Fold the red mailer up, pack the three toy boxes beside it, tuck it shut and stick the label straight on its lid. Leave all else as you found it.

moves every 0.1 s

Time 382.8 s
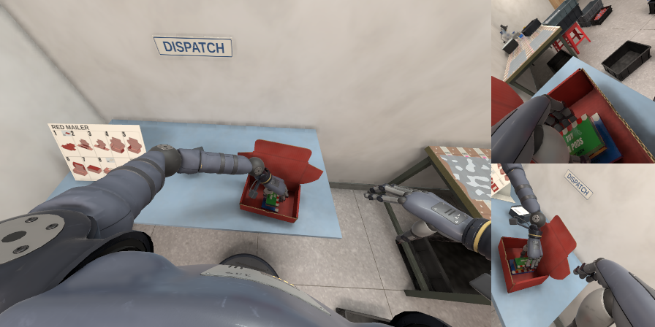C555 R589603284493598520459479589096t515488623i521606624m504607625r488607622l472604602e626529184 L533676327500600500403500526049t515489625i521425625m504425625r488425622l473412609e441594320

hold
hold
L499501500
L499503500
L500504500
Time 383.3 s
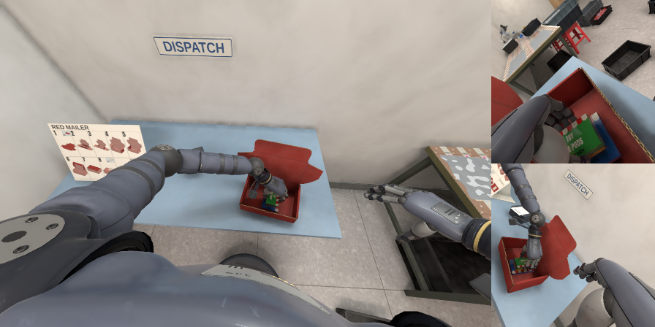C555 R589603284493598520459479589096t515488623i521606624m504607625r488607622l472604602e626529184 L532677327500600500403500526049t515489625i521425625m504425625r488425622l473412609e441594320

L501504500
L500504499
L500500500
hold
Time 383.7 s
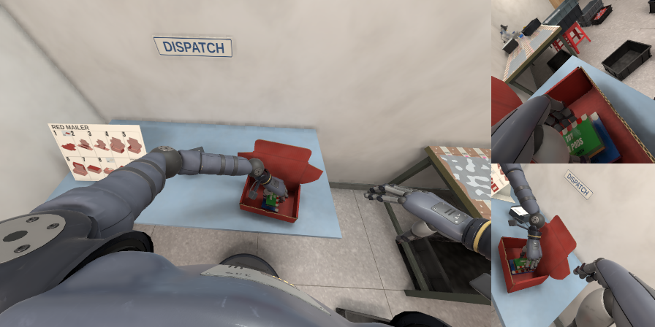C555 R589603284493598520459479589096t515488623i521606624m504607625r488607622l472604602e626529185 L533678327500600500403500526049t515489625i521425625m504425625r488425622l473412609e441595319

L500500500
L500500499
hold
hold
Lt499482498i500509499
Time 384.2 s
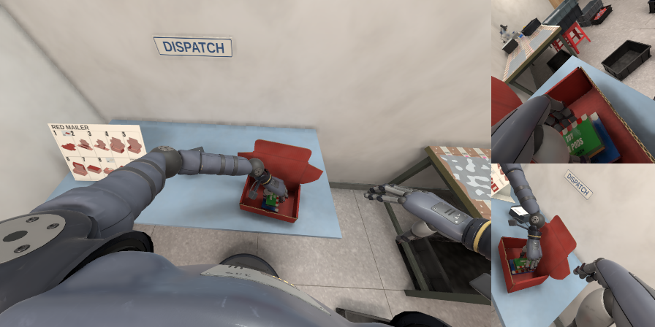C555 R589603284493598520459479589096t515488623i521606624m504607625r488607622l472604602e626529184 L532678327500600500403500526050t515490624i521424625m504424625r488425622l473412609e441594319

Lt499491499i500504499m500502499r500501500
Lt500501500i500499500m500499500r500499500l500499500
Lt500502500i500498500m500498500r500498500l500498499
Lt500503500i500497500m500497500r500497500l500497499
Lt500503500i500496500m500496500r500496500l500496499
Lt500507500i500489500m500489500r500488500l500493497
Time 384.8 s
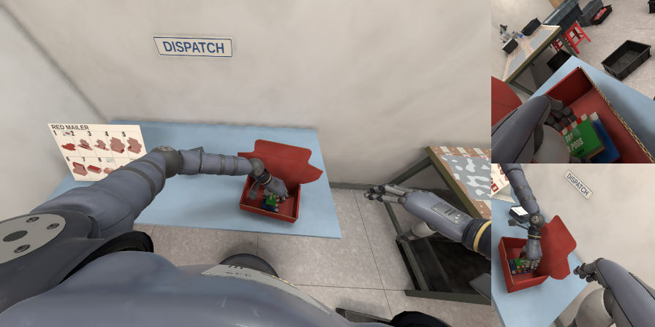C555 R589603284493598520459479589096t515488623i521606624m504607625r488607622l472604602e626529184 L532678327500600500403500526058t515493624i521420625m504420625r488421622l473408608e441594319

Lt500514500i500482500m500482500r500483500l500491496
Lt500518498i500477499m500476500r500475500
Li500482499m500481500r500483500
Ll499494497
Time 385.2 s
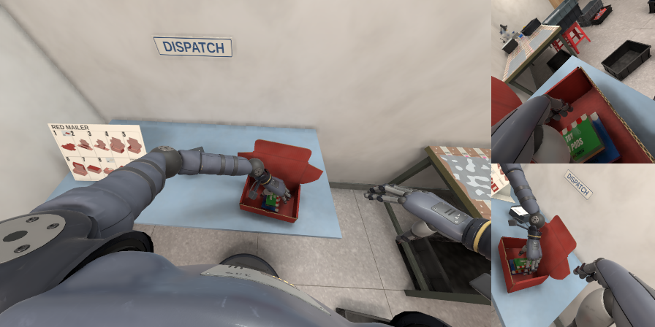C555 R589603284493598520459479589096t515488623i521606624m504607625r488607622l472604602e626529184 L532678327500600500403500526096t515511623i521395624m504395626r487396622l473400604e441594319

Lr500496499
Lt500501500
hold
Lr500499500
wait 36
L499499500
